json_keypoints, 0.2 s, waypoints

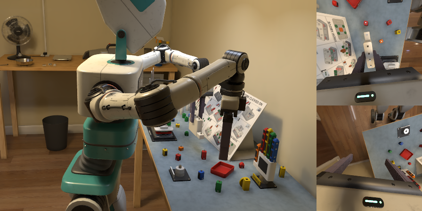R 430 -280 1118, 0 0 -100, 19 98 0, 128. L 391 262 993, 1 0 -100, -95 -32 0, 29. Base. Camera 242 -1217 1553, -2 95 -32, 100 4 5
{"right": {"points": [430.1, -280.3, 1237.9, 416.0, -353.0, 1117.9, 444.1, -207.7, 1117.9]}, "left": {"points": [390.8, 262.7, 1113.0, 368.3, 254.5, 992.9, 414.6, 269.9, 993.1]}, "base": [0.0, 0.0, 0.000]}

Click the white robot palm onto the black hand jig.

{"right": {"points": [430.0, -280.8, 1236.9, 415.8, -353.4, 1116.9, 444.0, -208.1, 1116.9]}, "left": {"points": [383.6, 232.2, 1132.6, 373.6, 232.6, 1012.6, 393.5, 231.5, 1012.6]}, "base": [-0.1, 0.0, 0.000]}
